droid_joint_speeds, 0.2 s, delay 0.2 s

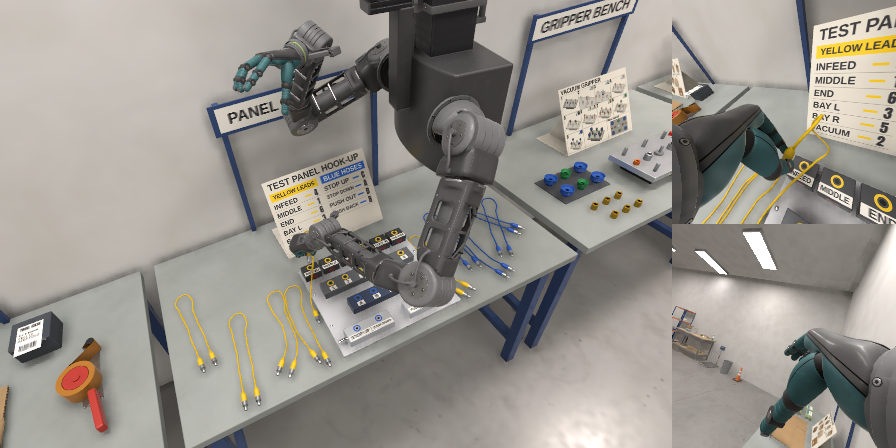R joints 59 12 -35 133 27 -82 47, 439 58 737, 47 60 -65, 63 28 72, 96, tips 15 -12 123, 21 106 124, 4 106 125, -13 107 122. L joints 32 33 -73 103 29 -44 43, 407 -24 152, -16 -24 -96, -84 55 0, 3, tips 15 -34 124, 16 -59 125, 7 -45 63, -10 -43 56. Torso joints 567. Base. Camera 481 895 1109, -14 -72 -68, -96 27 -9

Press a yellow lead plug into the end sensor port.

[-0.01, 0.01, 0.00, 0.01, 0.00, 0.00, 0.00, 0.00, 0.000, 0.000, 0.000, 0.000, 0.000, 0.000, 0.000, 0.000, 0.000, 0.000, 0.000, 0.000, 0.17, 0.01, -0.34, -0.19, 1.25, 0.55, -0.79, 1.00, -0.002, -0.005, 0.000, 0.000, 0.004, 0.002, 0.000, 0.000, 0.000, 0.000, 0.000, 0.000, 0.002, 0.000, 0.000, 0.00]
